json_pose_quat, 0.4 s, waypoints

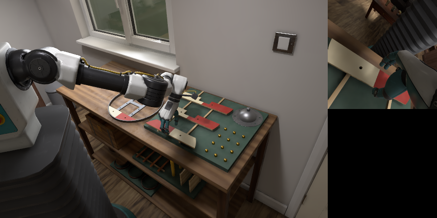R 166 -557 65, 0 0 -100, -64 77 0, 59, tips 15 10 124, 24 84 125, 6 84 125, -10 40 66, -22 39 60. Base. Camera -659 -458 814, 79 -7 -60, -17 -98 -11
{"arm": {"position": [0.166, -0.557, 0.065], "rotation": [0.000, 0.339, -0.941, 0.002], "gripper": 0.059, "thumb": [0.015, 0.010, 0.124], "index": [0.024, 0.084, 0.125], "middle": [0.006, 0.084, 0.125], "ring": [-0.010, 0.040, 0.066], "little": [-0.022, 0.039, 0.060]}, "base": [0.000, 0.000, 0.000]}

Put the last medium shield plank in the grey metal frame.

{"arm": {"position": [0.166, -0.557, 0.045], "rotation": [0.000, 0.340, -0.941, 0.003], "thumb": [0.015, 0.009, 0.124], "little": [-0.021, 0.039, 0.059]}}
